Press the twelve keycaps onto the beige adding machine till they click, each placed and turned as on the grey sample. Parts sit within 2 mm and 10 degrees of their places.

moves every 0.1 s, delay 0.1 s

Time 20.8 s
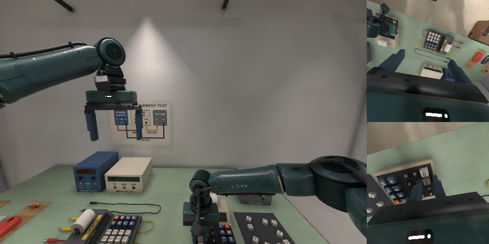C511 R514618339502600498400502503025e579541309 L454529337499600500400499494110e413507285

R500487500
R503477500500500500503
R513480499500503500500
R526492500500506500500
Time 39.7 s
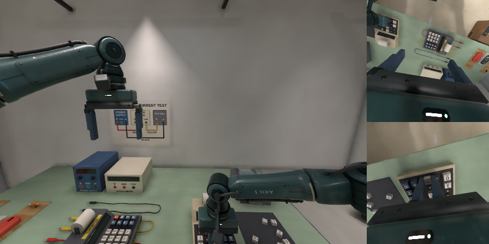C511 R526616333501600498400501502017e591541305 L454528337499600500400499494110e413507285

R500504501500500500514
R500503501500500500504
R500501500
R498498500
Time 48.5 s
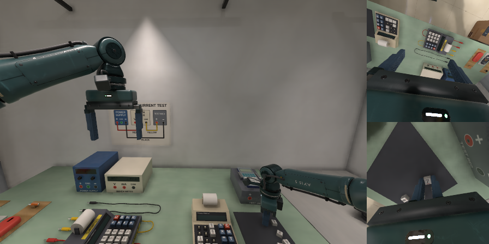C511 R582624364497600500550501586017e606547296 L454528337499600500400499494110e413507285

R500489499
R497479499500501500500
R485476497500507500500
R469479495500514500500e493485504
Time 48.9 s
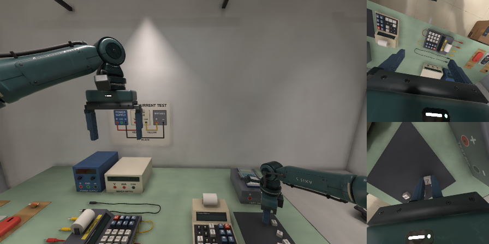C511 R582620364497600500551501586017e607545295 L454528337499600500400499494110e413507285

R451480493500521500500e486483508
R438480491500527500500e480483512
R434483490500529500500e475485515
R434488490499530501500e471488516
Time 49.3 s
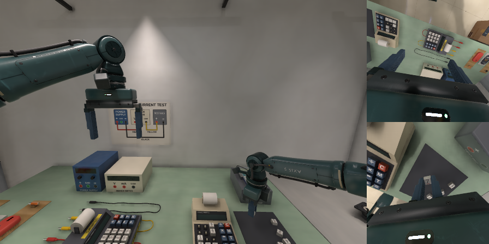C511 R563610361498600501573501568017e602538298 L454528337499600500400499494110e413507285

R434495489499530501500e467492517
R434500489500530500500e463494517
R437506490500529500500e460498516
R442510491500526501500
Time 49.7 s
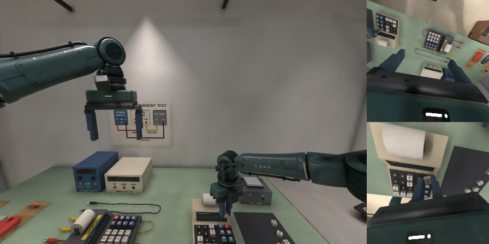C511 R535608357498600502595501531017e587535305 L454528337499600500400499494110e413507285

R456511493500520501500
R469509495500514500500
R484510497500508500500
R494510499
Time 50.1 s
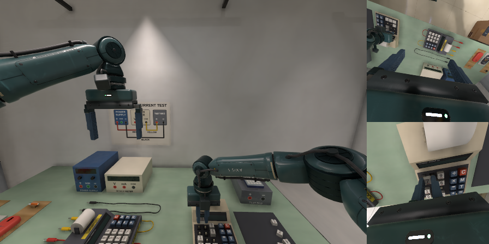C511 R516611354499600502600501500017e574535309 L454528337499600500400499494110e413507285

R500507500
hold
hold
hold
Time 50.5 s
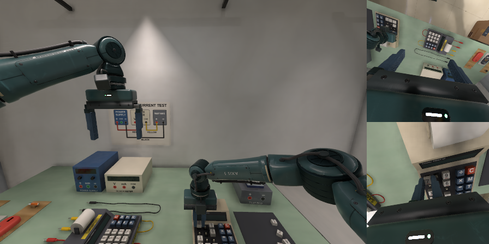C511 R515614353499600502600501498017e572537310 L454528337499600500400499494110e413507285

R500501500
R500502500
R500504500
R500505500
R500507500
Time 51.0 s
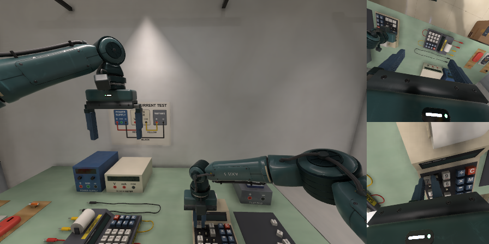C511 R515615353499600502600502498017e572537310 L454528337499600500400499494110e413507285

R500507500
hold
R500504500
hold
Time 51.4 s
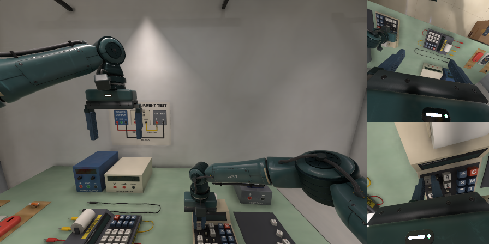C511 R515617354499600502600501498017e572538311 L454528337499600500400499494110e413507285

hold
R500503500500500500514
R500502500500500500504
R502500500
R501497500
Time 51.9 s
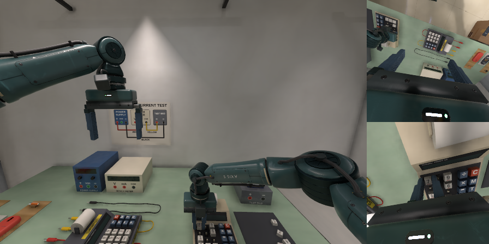C511 R515617353499600502600501498021e572538310 L454528337499600500400499494110e413507285

R501487500
R503477500500502500503
R512483498500510500500
R524494496500519500500
